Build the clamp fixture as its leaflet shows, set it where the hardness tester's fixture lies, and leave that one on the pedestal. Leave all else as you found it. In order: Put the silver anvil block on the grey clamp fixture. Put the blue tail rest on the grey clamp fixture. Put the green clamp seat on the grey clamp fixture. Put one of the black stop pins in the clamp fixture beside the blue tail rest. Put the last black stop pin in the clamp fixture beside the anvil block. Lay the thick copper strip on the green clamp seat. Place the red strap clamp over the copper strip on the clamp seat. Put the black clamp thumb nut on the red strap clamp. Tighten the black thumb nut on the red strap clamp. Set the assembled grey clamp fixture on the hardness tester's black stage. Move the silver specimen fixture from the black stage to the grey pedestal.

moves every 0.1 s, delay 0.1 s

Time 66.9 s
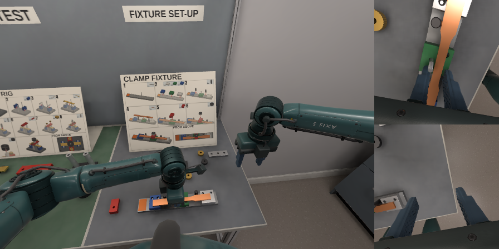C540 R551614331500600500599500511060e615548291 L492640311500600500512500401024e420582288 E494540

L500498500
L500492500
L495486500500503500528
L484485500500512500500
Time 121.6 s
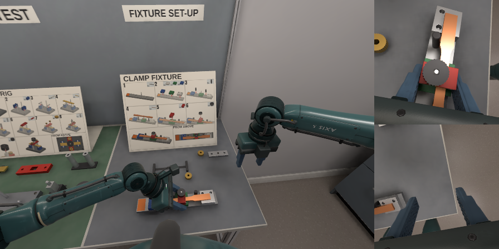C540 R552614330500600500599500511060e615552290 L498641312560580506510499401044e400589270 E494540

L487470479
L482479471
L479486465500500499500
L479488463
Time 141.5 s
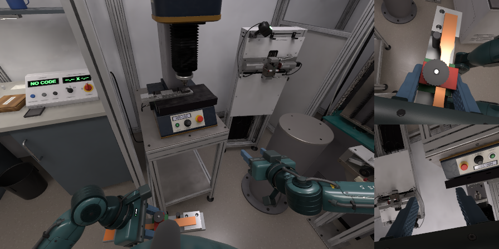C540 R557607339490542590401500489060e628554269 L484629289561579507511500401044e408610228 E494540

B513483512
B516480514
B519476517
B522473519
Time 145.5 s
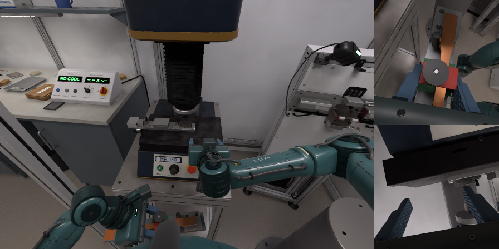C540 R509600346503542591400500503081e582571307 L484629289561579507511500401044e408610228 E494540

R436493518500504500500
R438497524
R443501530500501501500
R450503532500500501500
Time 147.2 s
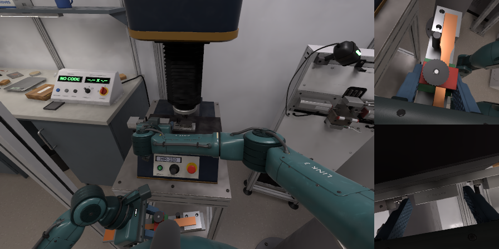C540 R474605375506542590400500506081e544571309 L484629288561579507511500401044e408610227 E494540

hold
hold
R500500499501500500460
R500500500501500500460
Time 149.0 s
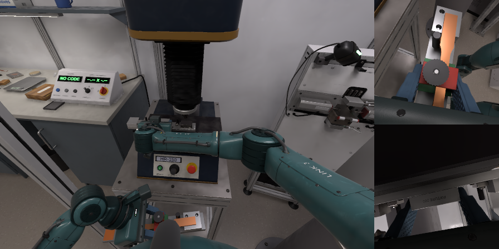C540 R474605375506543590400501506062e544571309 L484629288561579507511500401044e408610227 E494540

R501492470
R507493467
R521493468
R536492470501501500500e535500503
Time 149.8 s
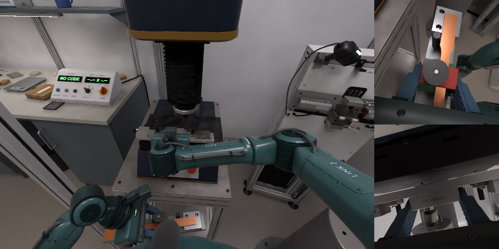C540 R495600354506543590400500507062e570572309 L484629288561579507511500401044e408610227 E494540

R559495490501502500500
R560495490
R558495490501502500500
R559495490
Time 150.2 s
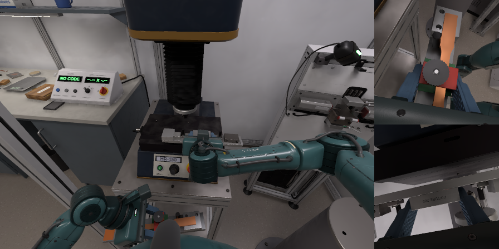C540 R519599350508542590400500508062e593568302 L484629288561579507511500401044e408610227 E494540

R559498490501503500500
R559502490501504500500e548484466
R559507489500506500500e541485464
R558509490500508500500e534487464
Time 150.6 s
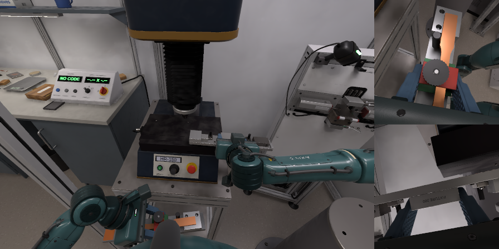C540 R544600346511542590401500512062e614562288 L484629288561579507511500401044e408610227 E494540

R558512489500509500500e530488463
R558513489501510500500e527487464
R557514489501510499500
R557514489500509499500
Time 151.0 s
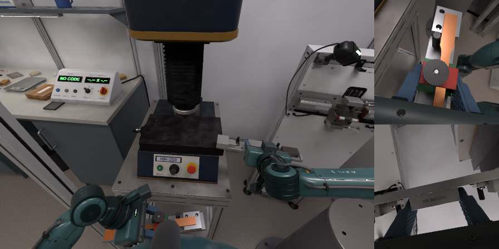C540 R565605343521543588403499523062e623558277 L484629288561579507511500401044e408610227 E494540

R558517488499509498500
R557515487501510500500
R552518480500510500500
R547522472500511499500
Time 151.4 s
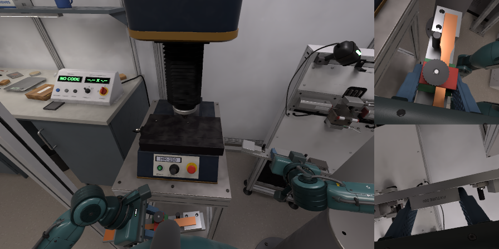C540 R591613338534542584407499538062e632551260 L484629288561579507511500401044e408610227 E494540

R537526464500511499500
R529530457500512500500
R524531454500512500500
R522531454500511500500
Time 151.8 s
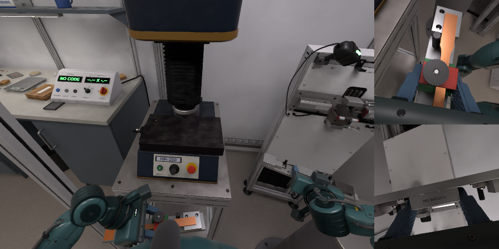C540 R606625322547542577415500552062e632552256 L484629288561579507511500401044e408610227 E494540

R521530455500510500500
R520528457500510499500
R515521467500508499500
R509513478500505500500
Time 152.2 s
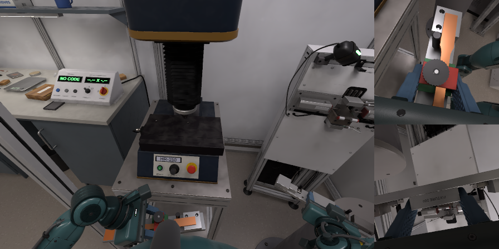C540 R614636307557542571422500563062e632556256 L484629288561579507511500401044e408610227 E494540

R504505489500503500500
hold
hold
hold
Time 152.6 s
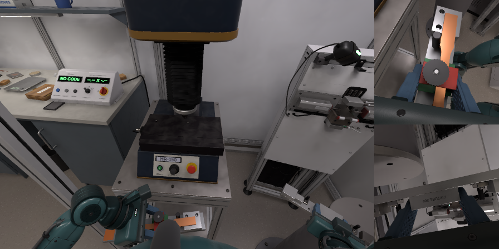C540 R617640301560543568425500567062e631558257 L484629288561579507511500401044e408610227 E494540

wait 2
B500497498
B501491496
R500499499501499500500 B502484492
B503477489
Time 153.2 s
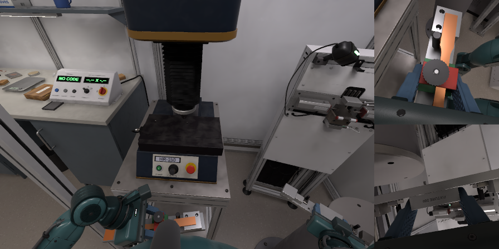C540 R617639301560542568425500567062e632558257 L484629289561579507511500401044e408610227 E494540

B503472486
B503468484
B503466483
B503465482
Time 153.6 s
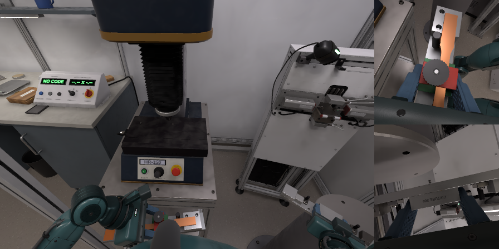C540 R617640301560542568425500566062e633558256 L484629288561579507511500401044e410610228 E494540

B503464482
B504465482
B504467483
B503471485
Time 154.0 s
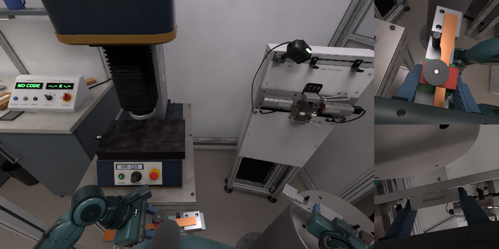C540 R616640301560542568425500566062e631558257 L484629288561579507511500401044e408610227 E494540

B502475488
B502481491
B501488493
B500494497
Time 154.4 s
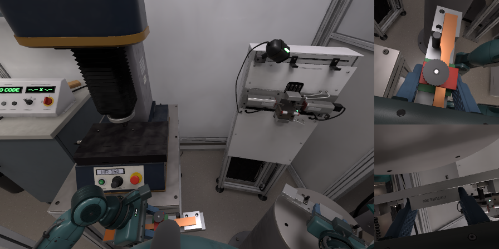C540 R616640301559542568425500566062e631558256 L484629288561579507511500401044e408610228 E494540

R499497499
hold
hold
hold
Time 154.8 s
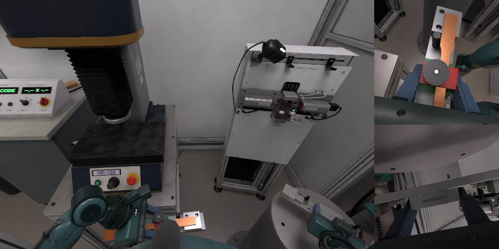C540 R617640301560542568425500566062e631558257 L484629288561579507511500401044e408610227 E494540

hold
R499505498 L494489500
R498512497 L487481502
R498517495 L479470505500501499500
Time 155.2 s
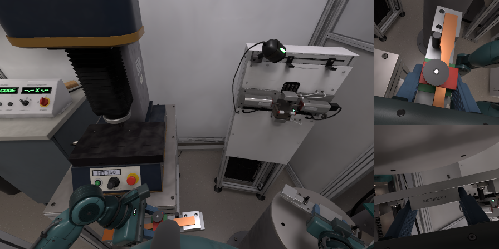C540 R616643301560542568425500566062e630560258 L482627289561579507511500401044e406610228 E494540

R498518495 L473462506
R498518496500501500500 L470457507500501499500
R498515496 L468457508e484487517
R499508497 L467458510499501499500
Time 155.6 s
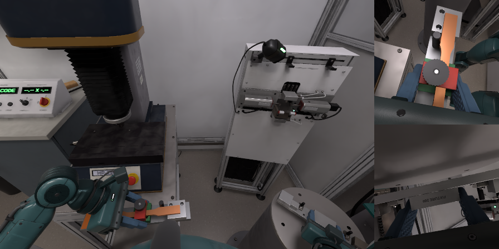C540 R616650299560543568425500566062e628567260 L470612292562578505509499400044e399604234 E494540

L466461512
L463468518500501500500e473474517
L461476525500501500500e474473515
L460485531e483479514
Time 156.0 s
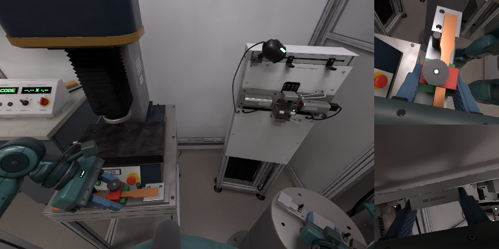C540 R616651299560543568425500566062e628567260 L457601297562578502507498400044e393599239 E494540

L461490533501500499500e486480514
L462494535501500500500e485478514
L461495536501500500500e490481517
L463495536500500500500e496486520
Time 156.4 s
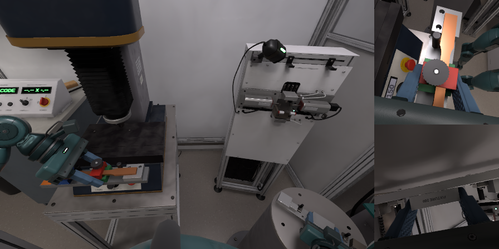C540 R616651299560543568425500566062e628567260 L440600313562578501505498400044e386588247 E494540

L466496536500500499500e495482522
L473496534e497483522
L478497531e502488522
L482498531e508493524
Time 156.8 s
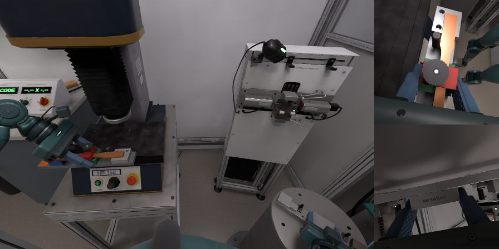C540 R616651299560543568425500566062e628567260 L428600327563578501504497400044e385583256 E494540

L485499531501500500500e510493526
L487499531e511491526
L489499530e512490526
L490498526e511490523
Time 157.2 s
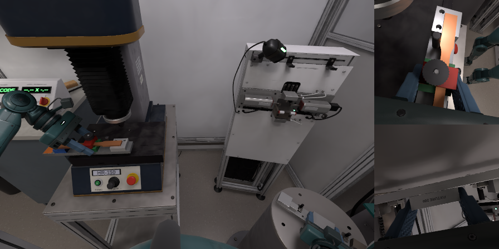C540 R616651299560543568425500566062e628567260 L423603340562578500504498400044e390579267 E494540

L493497519e508491517
L496495510e505494509
Le501496503
hold
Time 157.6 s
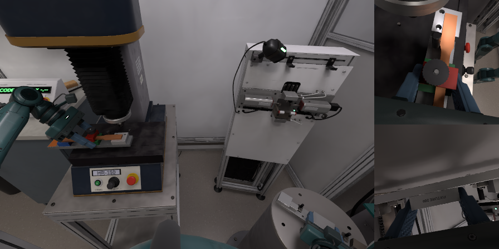C540 R616651299560543568425500566062e628567260 L421604346562578501504498400044e393577272 E494540

hold
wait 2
L499493499
R500498498 L499492499
hold
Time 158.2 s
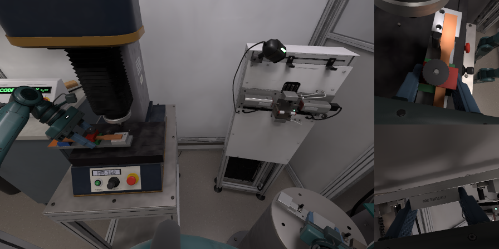C540 R616651299560543568425500566062e628567260 L421603346562578501504498400044e392577272 E494540

hold
hold
L499494500
L499495502
L499496504
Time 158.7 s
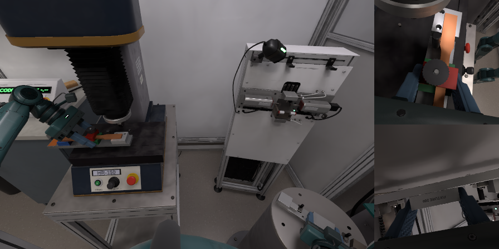C540 R616651299560543568425500566062e628567260 L421603346562578501504498400044e393577273 E494540

L499496504
L499496504
L499496504
L499496504
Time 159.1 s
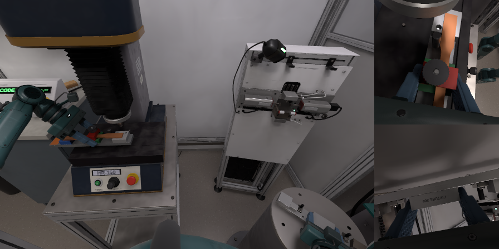C540 R616651299560543568425500566062e628567260 L421604349562578501504498400044e394576275 E494540

L499496505
L499496505
L499495505501499499500
L499495504
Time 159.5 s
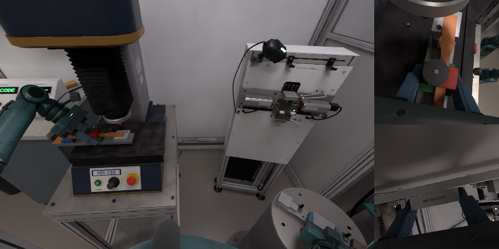C540 R616651299560543568425500566062e628567260 L421605351562578501504498400044e396575277 E494540

L499495504
L499496504
L499496504
L499496504
